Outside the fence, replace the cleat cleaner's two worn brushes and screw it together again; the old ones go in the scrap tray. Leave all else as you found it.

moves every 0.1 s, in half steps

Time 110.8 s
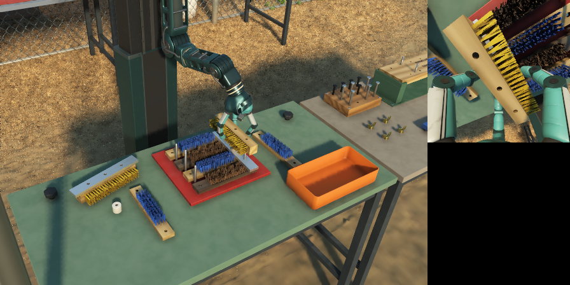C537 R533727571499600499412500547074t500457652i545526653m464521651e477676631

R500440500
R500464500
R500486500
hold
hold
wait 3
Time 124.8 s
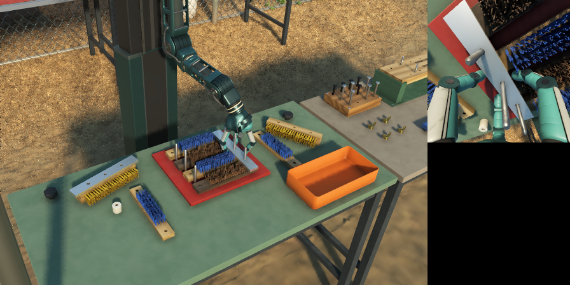C537 R534747572500600500412500547055t500464652i532518653m469518653e478676630

R500504500t500504500i497498500m503498500
Ri496498500m504498500
Rt500504501i501501501m498501501
Rt500503499i495497499m505497499
Rt500509497i487493496m512493496
Rt500514495i480488492m519489492
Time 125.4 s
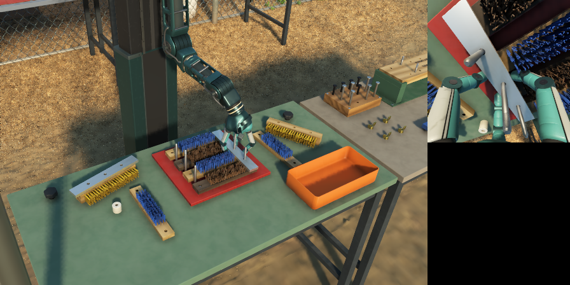C537 R535748572500600500412500547046t500469652i529517653m474515652e478676630

Rt500513495i480488491m518490492
Rm515491493
R498496499499500502500t500508496i481489492m512493494
R500490500499500504500t500507497i482490493m511494495
R500474500497500503500t500506498m510494496
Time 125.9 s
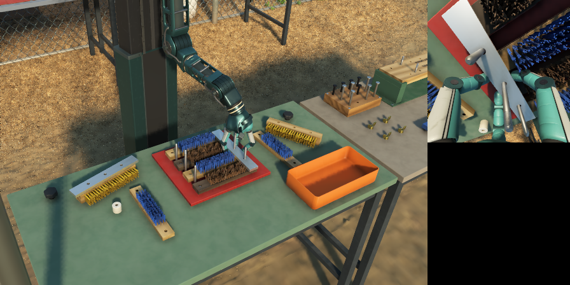C537 R535748572499600500412499547040t500474650i530517653m478513650e478676630

R500452500t500507497i481489492m511494495
R500434500i480488492m512493495
R501424498
R501424498m511494495
R498430499
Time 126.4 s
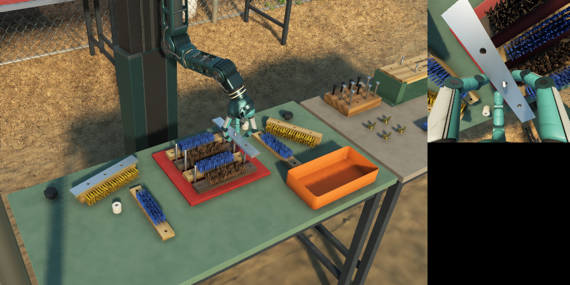C537 R535731572499600498412500547039t500475650i530517653m479512650e477676631

R498448499t500506498i480489492
R500474500
hold
hold
hold
hold
